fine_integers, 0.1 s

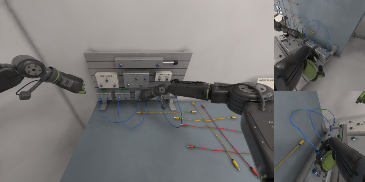R 612 -60 981, 58 -4 -82, -6 99 -10, 3, tips 20 33 107, 19 55 108, 7 45 62, -10 43 56, -22 42 51. L 529 338 1144, 73 30 -61, 6 86 50, 13, tips 17 -27 107, 17 -67 108, 6 -43 74, -10 -41 66, -21 -39 60. Base. Head 0 37. Camera 106 1 1446, 80 0 -60, 0 -100 0
61171,-6028,98078,-1150,25252,-967,253,1971,3266,10713,1918,5542,10836,659,4497,6240,-993,4310,5599,-2181,4167,5125,52923,33833,114434,3345,22702,5738,1302,1721,-2707,10663,1738,-6678,10772,646,-4340,7441,-1031,-4053,6581,-2139,-3907,5963,0,0,0,-6,6482

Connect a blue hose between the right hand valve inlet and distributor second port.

61975,-6010,98011,-1141,25212,-972,0,1849,4957,9594,2254,3591,9497,657,4499,6231,-1000,4322,5561,-2140,4168,5135,53000,33847,114399,3344,22716,5731,1318,1744,-2669,10615,1686,-6677,10779,646,-4345,7456,-1037,-4016,6534,-2123,-3909,5971,10,-12,2,-10,6482
